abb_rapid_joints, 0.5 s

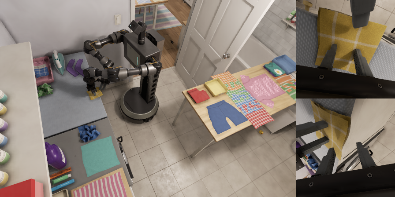R joints 95 3 -115 121 -69 -53 94, 501 -5 860, 65 27 -71, -66 -27 -70, 47. L joints 97 -10 -116 55 -72 23 -26, 587 -5 856, -4 0 -100, 7 100 0, 38. Torso joints 678. Base. Camera 842 1013 2238, -40 -40 -83, -80 60 9
T_ROB_R: MoveAbsJ [94.7,3.2,-114.8,121.2,-69.3,-53.0,94.4], vmax, fine, tool0;
T_ROB_R: g_MoveTo 47.5;
T_ROB_L: MoveAbsJ [97.2,-10.5,-115.9,55.5,-72.1,23.1,-26.3], vmax, fine, tool0;
T_ROB_L: g_MoveTo 38.3;
Set_torso [677.7];
Set_base [0.0,0.0,0.0];

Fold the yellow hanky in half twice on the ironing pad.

T_ROB_R: MoveAbsJ [91.9,5.5,-115.1,116.0,-61.0,-57.3,82.7], vmax, fine, tool0;
T_ROB_R: g_MoveTo 39.5;
T_ROB_L: MoveAbsJ [95.9,-18.8,-129.1,38.4,-73.4,42.5,-35.4], vmax, fine, tool0;
Set_torso [678.9];
Set_base [-0.2,0.0,0.0];
